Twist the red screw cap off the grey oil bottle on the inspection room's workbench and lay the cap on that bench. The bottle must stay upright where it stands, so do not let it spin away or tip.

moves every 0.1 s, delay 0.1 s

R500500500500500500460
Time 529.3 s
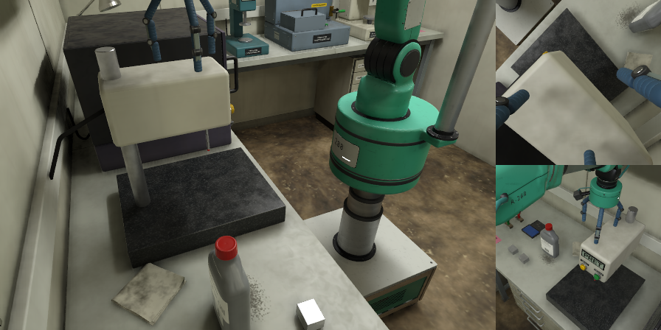C534 R466559431500600500538500407128e574458495

R502498496500502500460
R505496491500506500460
R509493484500511500500
R512491477500515500500
R513490473500518500460
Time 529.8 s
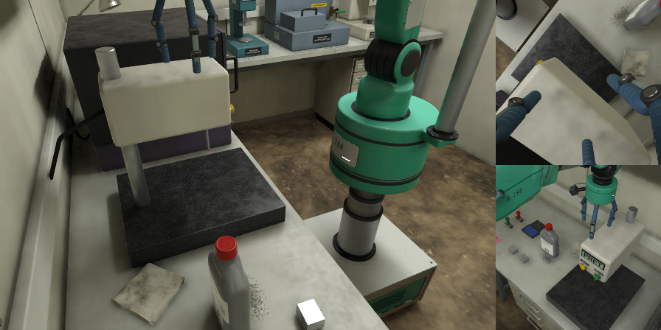C534 R469557426500600500527500404088e575458494

R513490471500519500477
R512492471499519500500
R511495470499518500500
R511496470499518499500
R511498469500518499500
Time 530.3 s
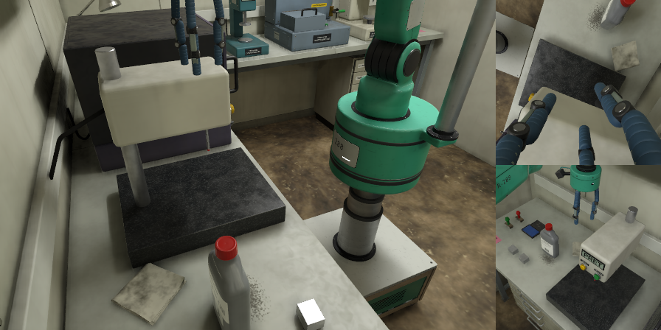C534 R475553411500600500493500400064e576459489

R510500469500518500500
R510501469499519500500
R510503470499519500500
R509505470499518500500
R509506469499518500500
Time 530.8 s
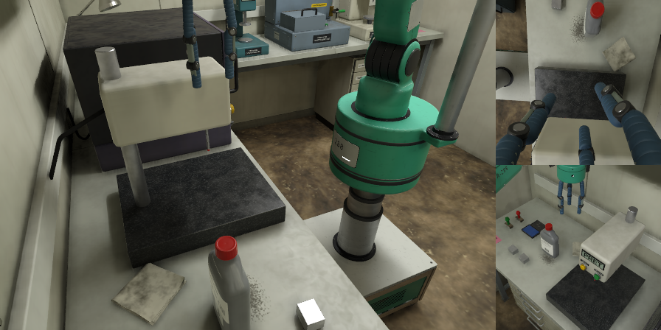C534 R480553395500600500460500408064e574461481

R508509471499519500500
R507510471500519500500
R508512471500518500500
R508514471499518500500
R507514472499518500500
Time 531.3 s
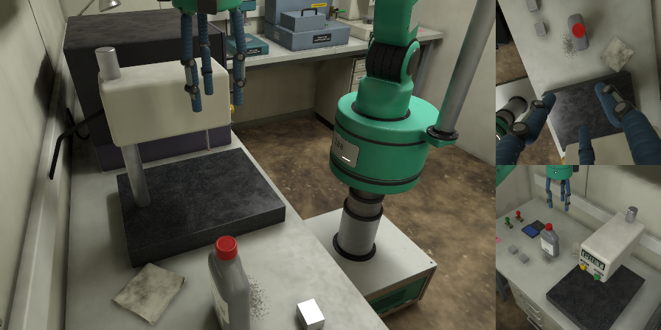C534 R484559380500600500432500427064e571465472

R506515473499519500500
R505518473499519500500
R504520476499518500500
R504520477500518500500
R504523479500518500500
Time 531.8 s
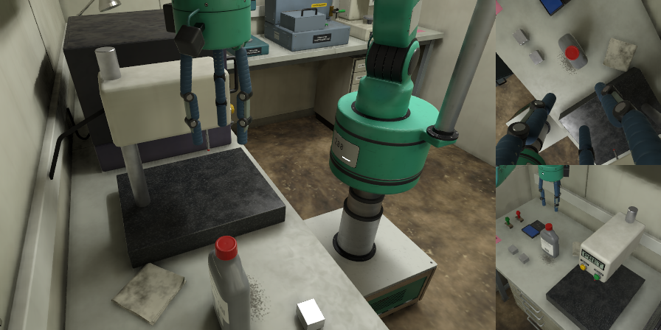C534 R487568366500600500412500453064e568470463

R503523479499518500500
R503525481499519501500
R502526483499519501500
R502529485500518500500
R501529486500518500500
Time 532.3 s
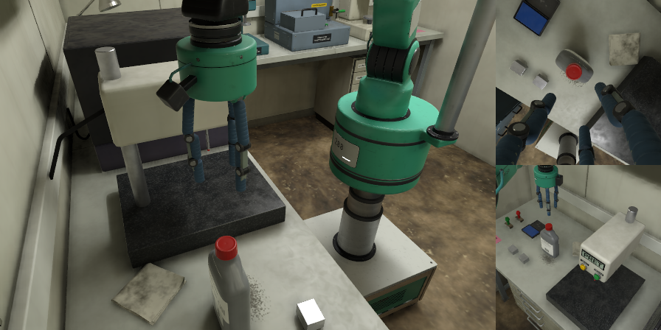C534 R489582356500600500401500489064e564477453

R500532488499519500500
R500532490499519500500
R500531494499517500500
R500531495500516500500
R500527497500513501500
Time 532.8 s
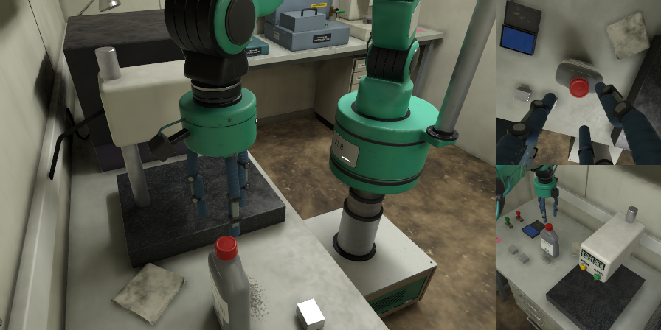C534 R489597351500600500402500518064e561483448

R499520498499510501500
R500511499499506500500
R500504501
hold
hold
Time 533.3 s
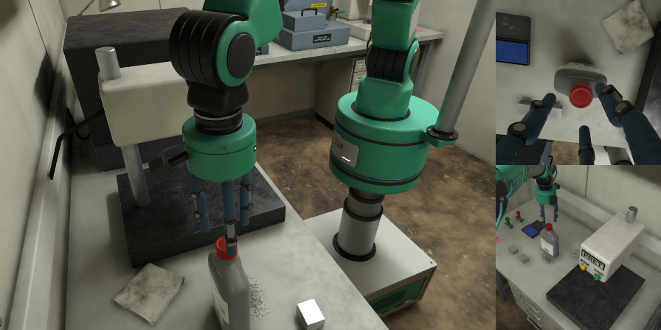C534 R488605350500600500405500531064e560486446

hold
hold
R499506501500501500500
R498513502500502500500
R498519502500503500500
R499519501
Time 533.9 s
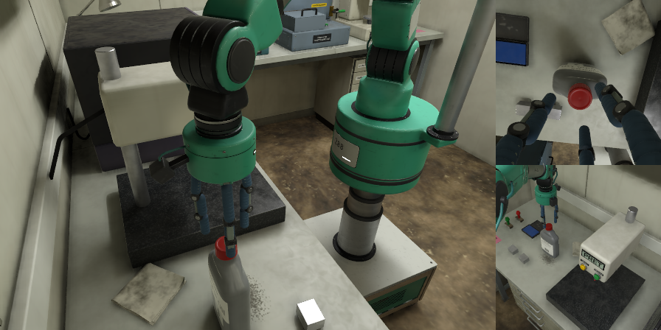C534 R488607351500600500405500532064e559486445

R500516501500501500500
R500512500
R500505500
hold
hold
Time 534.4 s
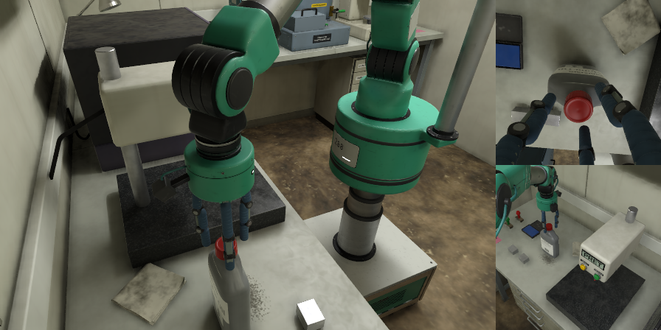C534 R488615351500600500406500534064e558489444

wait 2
R500500500500500500460
R500500500500500500460
R500500500500500500460
R500499500
R500499500500500500460
R500499500500500500490
R500499500500500500490
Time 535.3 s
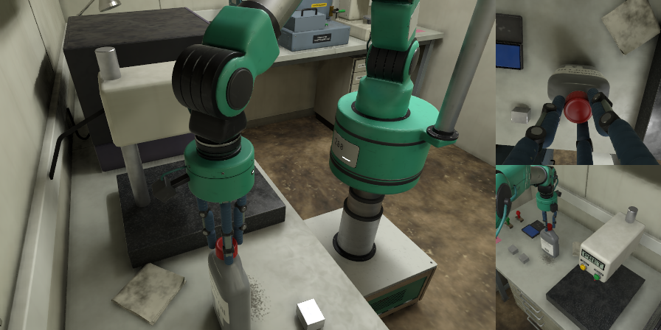C534 R488615351500600500406500534038e558489444

R501499500500500500490
hold
hold
hold
hold
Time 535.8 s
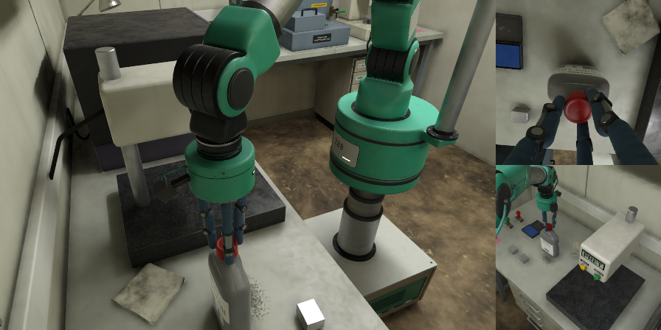C534 R488615351500600500406500534037e558489444

hold
hold
hold
R500499500
hold
hold
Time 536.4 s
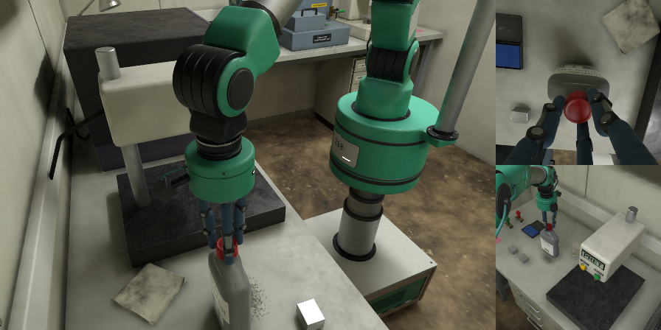C534 R488615351500600500406500534037e558489444

R500501500
R500504500
R500507500
R501509500
hold
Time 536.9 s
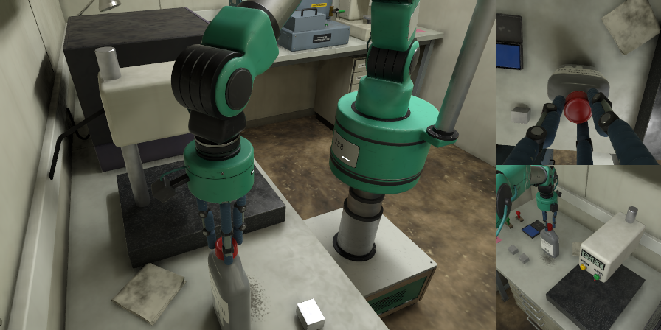C534 R488615351500600500406500534037e558489443

R501510500
hold
hold
R501514500
R501517500
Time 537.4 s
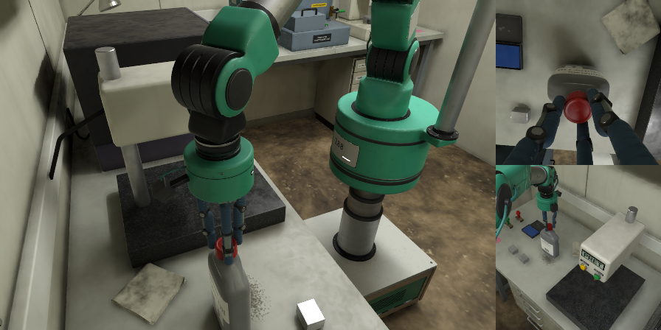C534 R488615351500600500406500534037e558489443

R501518500500497500500
R501518500500494500500
R501518500500491500500
R502518501500489500500
R502518501500488500500
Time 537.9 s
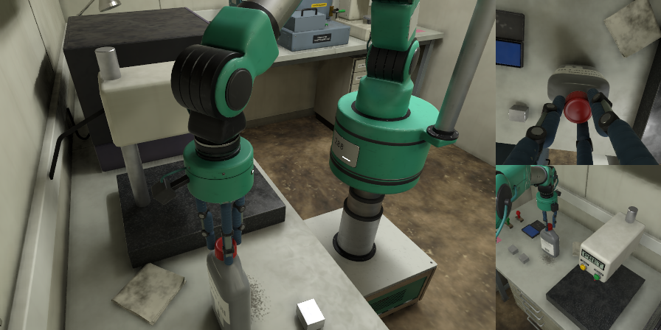C534 R487615351500600500404500528037e557489443

R502518501500489500500
R502518501500492500500
hold
hold
R503521503
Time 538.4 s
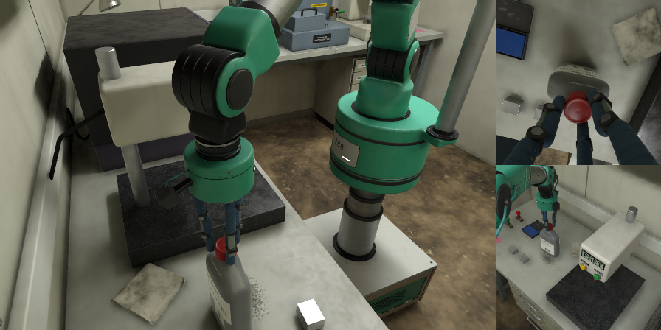C534 R487615351499600499401500515037e558489443

R503524504
R503524504501496500500
R503524503501493499500
R502525503501491499500
R502525504501491500500
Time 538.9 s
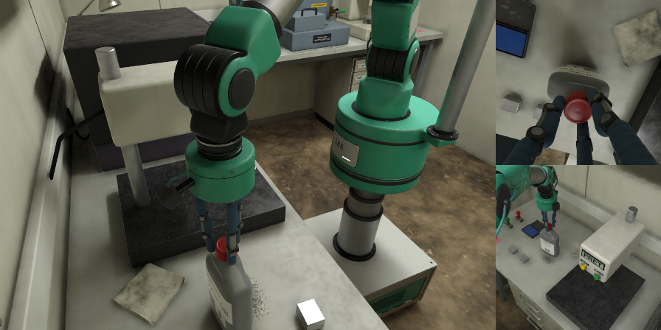C534 R488615351499600499401499511037e558489443

R502525504501490500500
R502525504501490500500
hold
hold
hold
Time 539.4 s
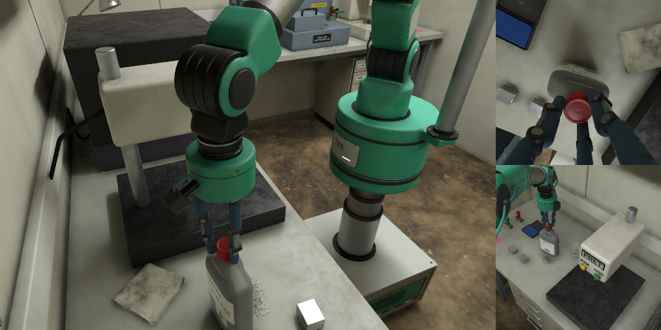C534 R488615351499600499400499498037e558489444

R501528504
R501532504
hold
R502532504501498499500
R502532504501495499500
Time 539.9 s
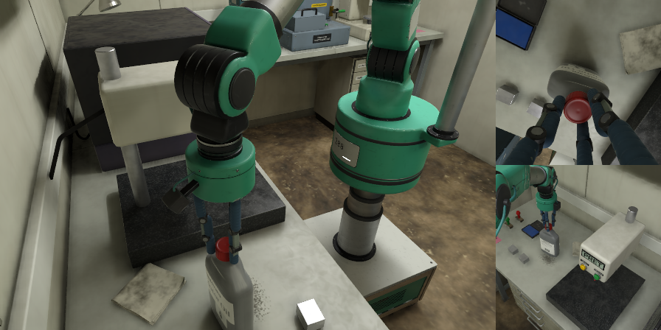C534 R488615351499600498400499497037e558489443

R502532504502491499500
R502532504502489499500
R502532504501489499500
R502532504501490499500
R502532504502490499500
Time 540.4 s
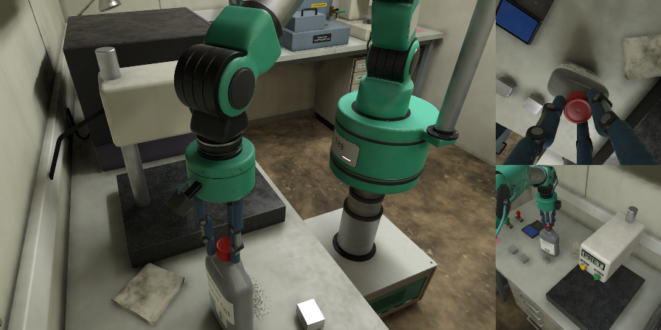C534 R488615351499600498401499485037e558489444

hold
hold
hold
R502533504502491499500
R502533504502482500500
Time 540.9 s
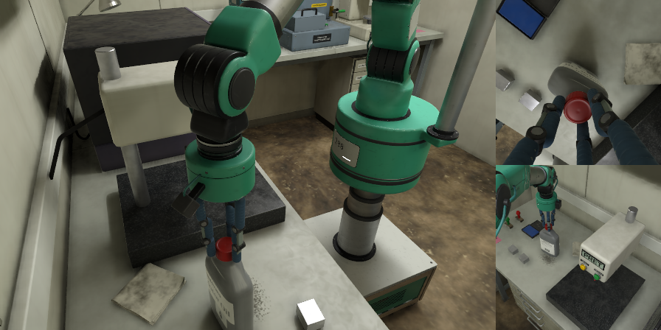C534 R487615351499600498403499477037e558489443

R502533504501478500500
R502533504502479499500
R502533504502479499500
R502533504502479499500
R502532504502479499500
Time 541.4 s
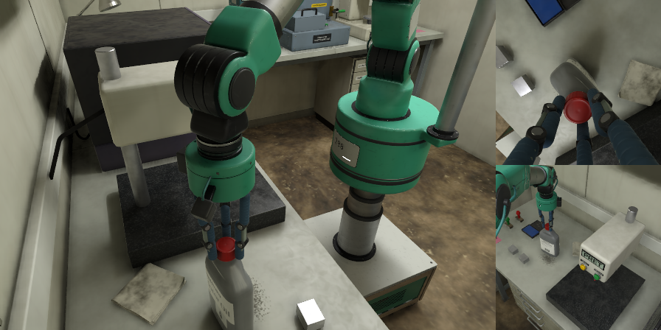C534 R487615350499600498416498445037e558489444

R502532504502479499500
R502531504502479500500
R502529504502479500500
R502527504502479499500
R502526504502479499500
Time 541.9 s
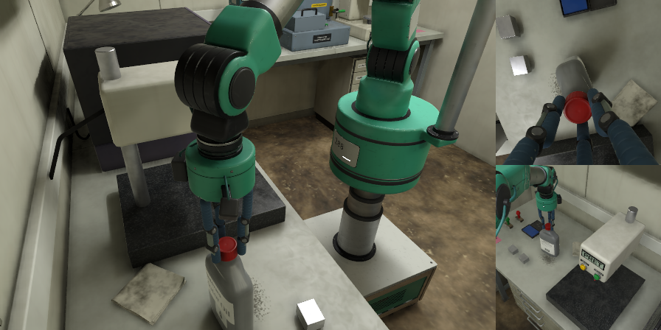C534 R487615350499600498441498419037e558489444

R502524504502479500500
R502522504502479500500
R501520503502478500500
R501518503502478500500
R501517503502479500500
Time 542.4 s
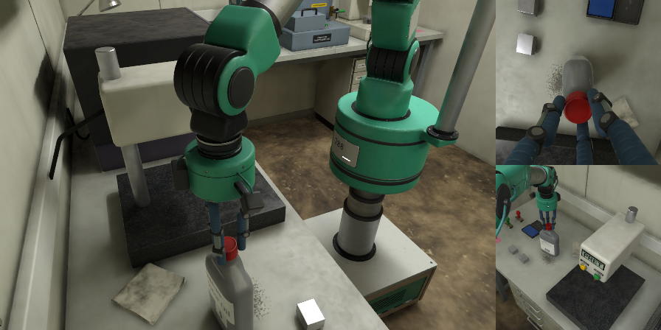C534 R487615350500600498475498403037e558489444

R501515503502479500500
R501513503502479500500
R502511503502480500500
R502511503502487501500
hold
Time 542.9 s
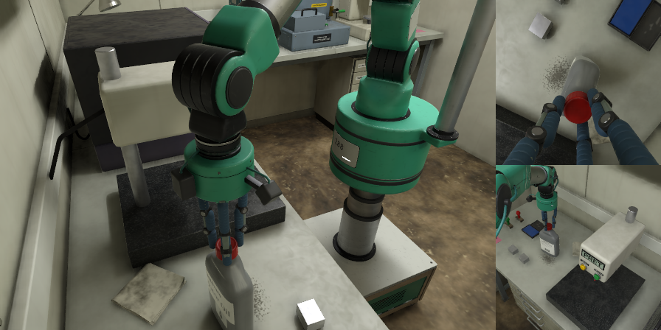C534 R487615350501600498512498401037e558489444

hold
R500511502502500500500
R500511502502499500500
R501511502502492500500
R501510503501484501500
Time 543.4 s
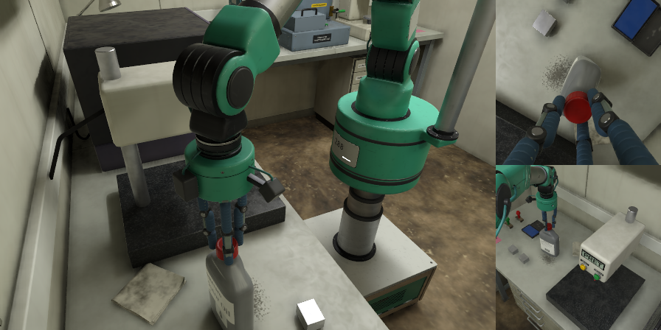C534 R487615350501600498516498401037e558489444

R501509503501479501500
R500509502502479501500
R500508502502479501500
R500507502501479501500
R500506502501479501500
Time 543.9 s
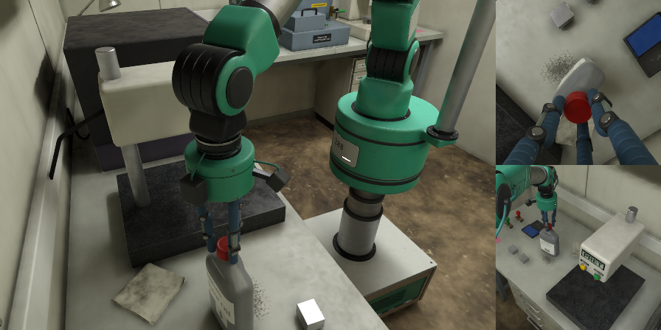C534 R487615350501600499547499412037e558489444

R500506502501479501500
R500505502501479501500
R500504502501479501500
R499503501501479501500
R499503501501479501500
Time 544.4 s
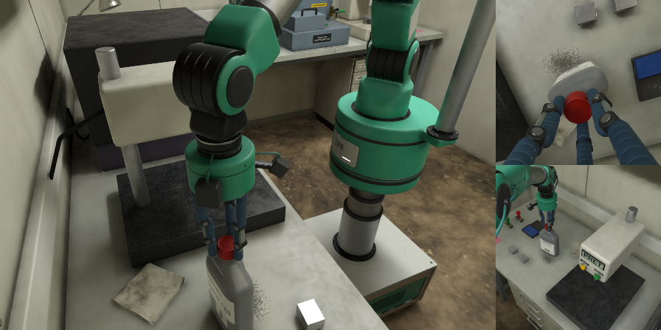C534 R488614350501600499576499435037e558489444

R499503502501475501500
R500503502500470501500
R500503502500465501500
R500503501500460501500
R499503500500457501500
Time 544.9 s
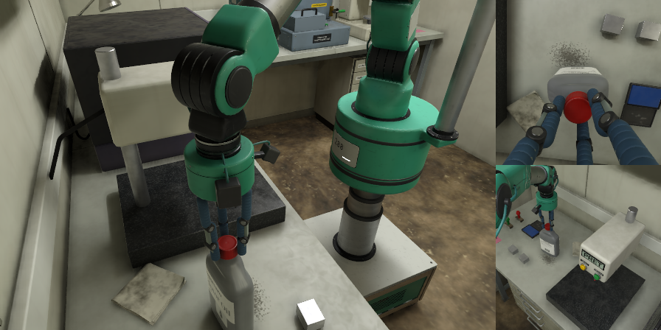C534 R488614350501600500598499478037e558489444

R499503501500456501500
R500503501500456501500
R500503501499456501500
R500503501499456500500
R499503501499456500500
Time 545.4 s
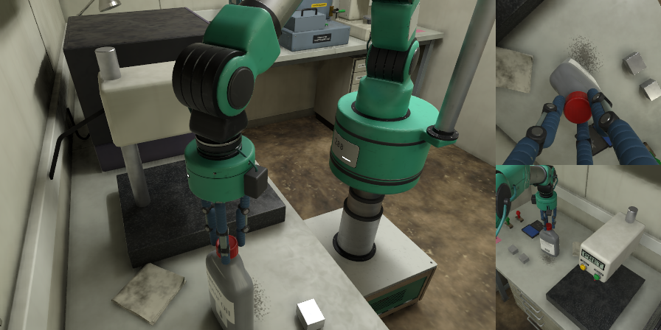C534 R488614350500600501585499552037e558489443

R500504500499456500500
R500504500499456500500
R500504500499456500500
R500504501499456500500
R501504501499457499500
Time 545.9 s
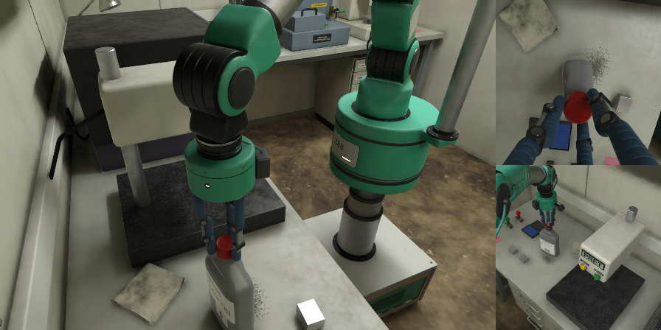C534 R488614350499600501523499597037e558489443

R500504502500458499500
R500504502500462500500
R500504501500467500500
R500504502500474500500
R500504501501480500500
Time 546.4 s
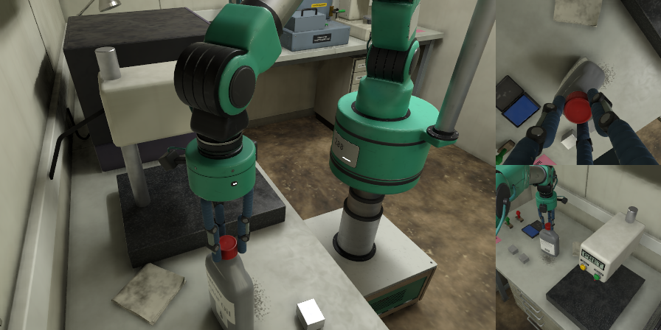C534 R488614351499600500456500590037e558488444

R500504502501489500500
R500504502500496499500
R500504502500499499500
hold
hold
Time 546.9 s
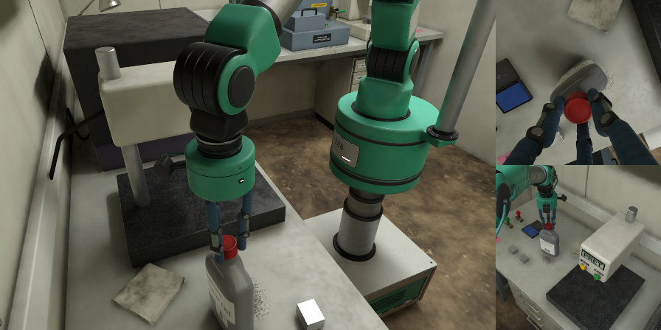C534 R488614351499600500440500580037e558488444

R500502502
R500498502
R500495501
R500493500
R500495500
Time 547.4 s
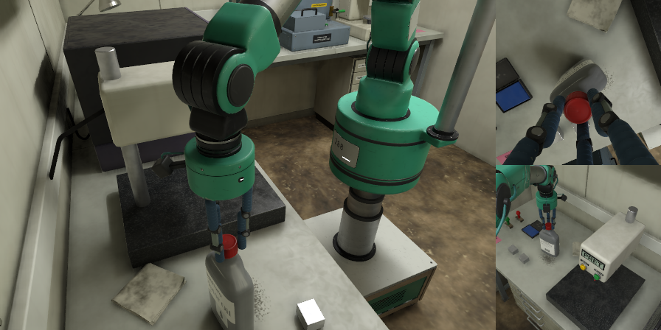C534 R488613351500600500440500580037e558488444

hold
hold
hold
hold
R500500501
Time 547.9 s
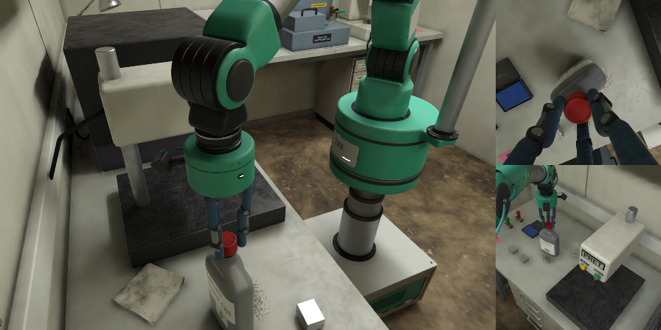C534 R488612351500600500440500580037e558488444

hold
hold
R500499501
R500494501
R500488501
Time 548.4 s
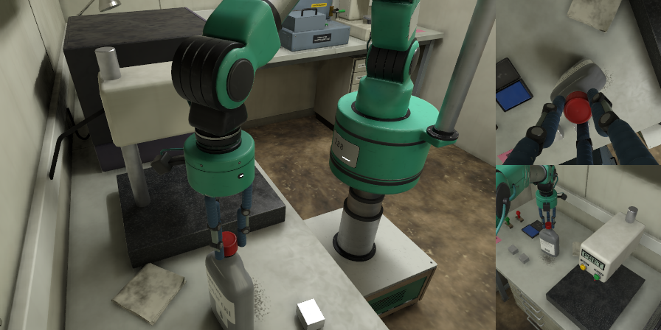C534 R488612351500600500440500580037e558488444

R500483500
R501482501
R503483503500503500500
R506484507500507500500
R510485511500510500500
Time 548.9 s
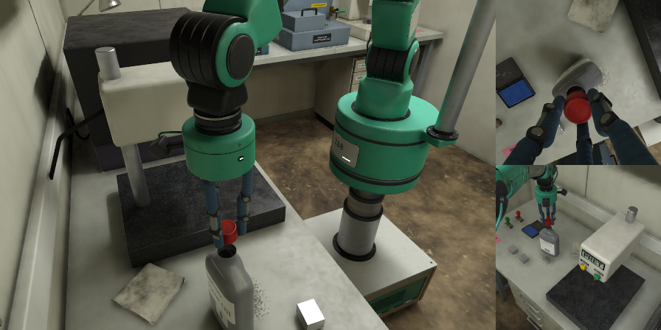C534 R488605352499600500441500581037e560485447

R515487516501511500500
R518491520501512499500
R520495522500512499500
R522500524500512500500
R524504525501512500500
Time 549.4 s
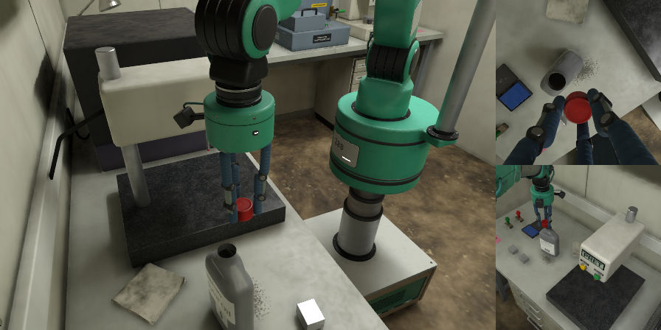C534 R496599360500600500458500591037e567477455

R524509525501512500500
R523513525501513499500
R523517524500512499500
R522521522500512499500
R521525521500512500500
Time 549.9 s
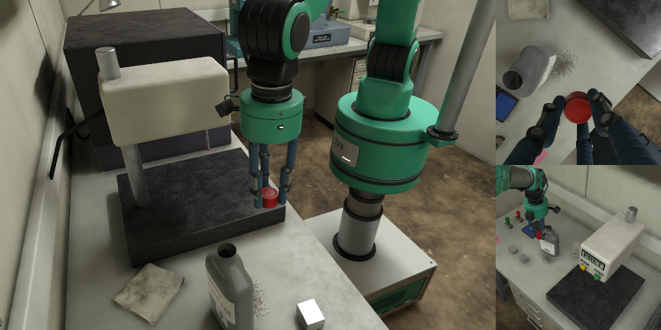C534 R509605372499600500480500598037e575471464

R519528520501512500500
R517531517500512500500
R514535515500512499500
R512538513500512500500
R510540510500513500500
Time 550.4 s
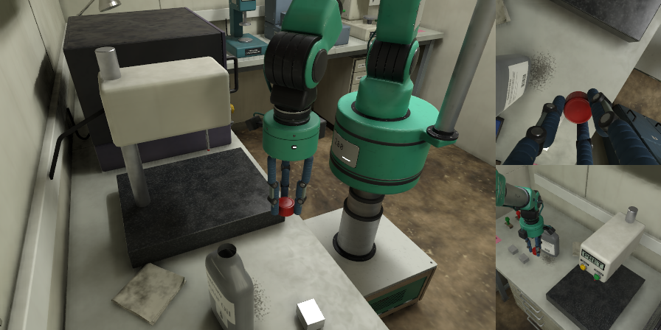C534 R518620382500600500501500600037e577471466

R508543508500513500500
R506545507500512500500
R504547506500512500500
R502548504499512500500
R501544502499510501500
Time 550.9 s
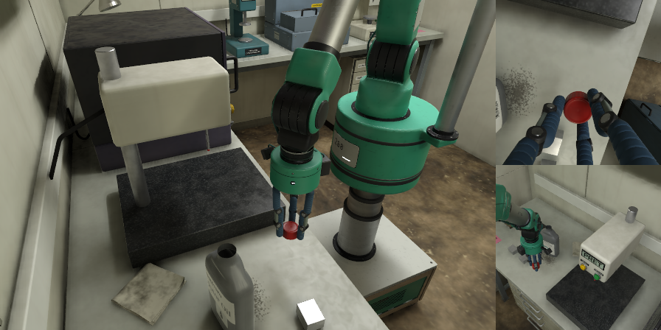C534 R522643386500600501524499597037e573478459

R501537501499509501500
R501527500500507501500
R500521501500505500500
R499511500
R500503500
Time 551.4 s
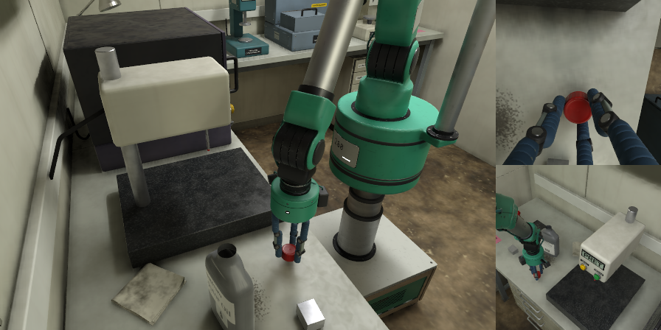C534 R522661387500600501538499592037e567487451

hold
hold
R499502500
R499506500
R500507500
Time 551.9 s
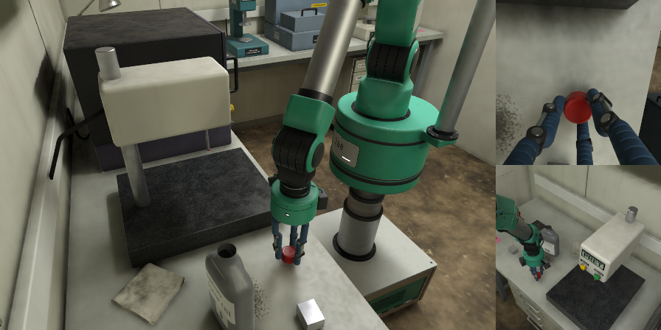C534 R522662387500600501539499592037e567488451

R500506500
hold
hold
hold
R501501500
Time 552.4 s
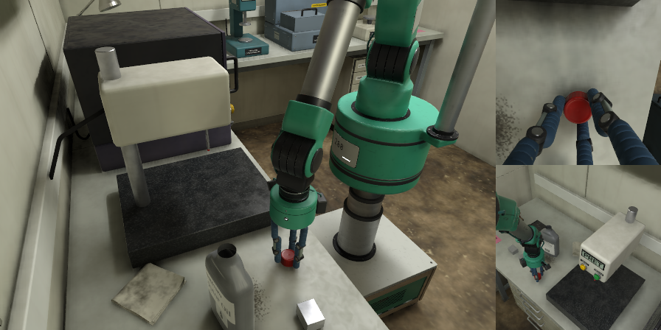C534 R522665386500600501539499592037e566489450

R500503500
R500503500
hold
hold
hold
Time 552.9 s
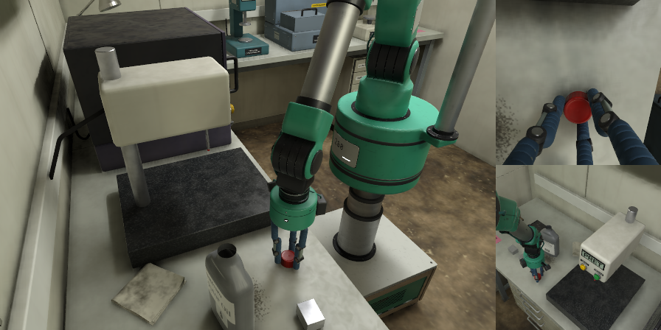C534 R522666386500600501539499592037e566490449

hold
R501501500
hold
R500501500
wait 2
R500501501499500500540
R500501501499500500540
R500501500500500500540
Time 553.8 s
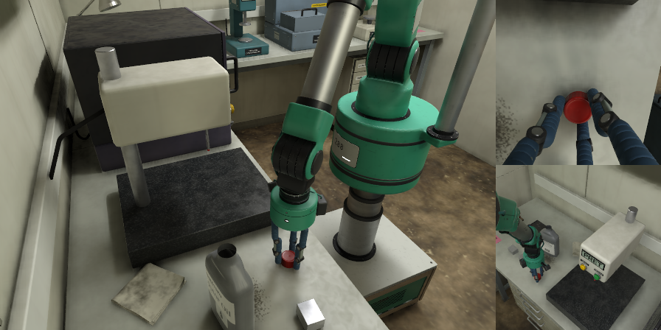C534 R522666386500600501539499592037e566490449

R500501500500500500540
R500500500500500500540
R500499501500500500540
R500499500500500500540
R500500500500500500540
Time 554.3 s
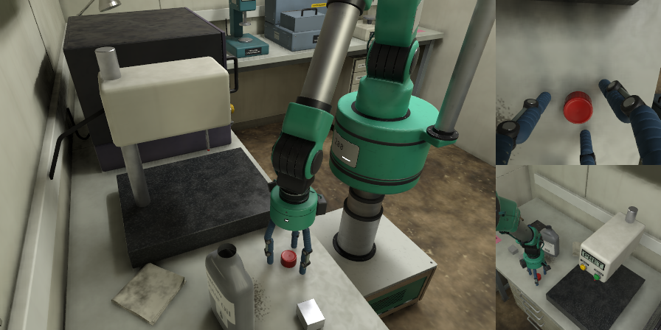C534 R522666387500600500539500592085e566490449

R500499500500500500514
hold
hold
R500500500
hold
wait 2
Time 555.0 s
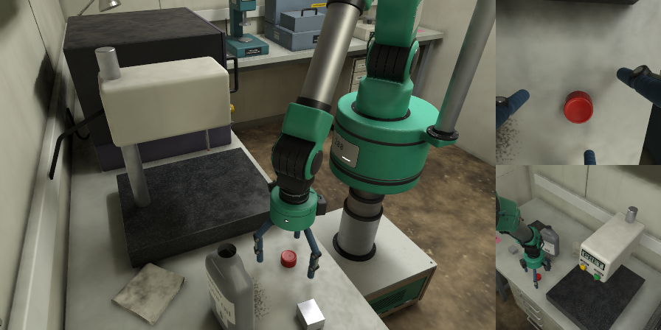C534 R522666386500600501539499592128e566490449

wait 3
R500496500
R500489500
R500478500
R500467500
R500457500
R502450501
